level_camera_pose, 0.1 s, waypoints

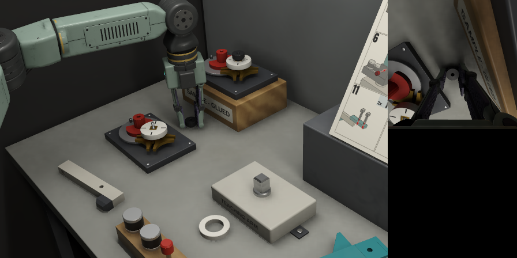R -74 642 1040, 0 100 0, 98 0 17, 26. Base. Camera 664, -6 54 84, 99 10 0
R481661510500600500598500517026 B500500500

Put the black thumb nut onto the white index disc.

R481660510500600500599500516018 B499500500
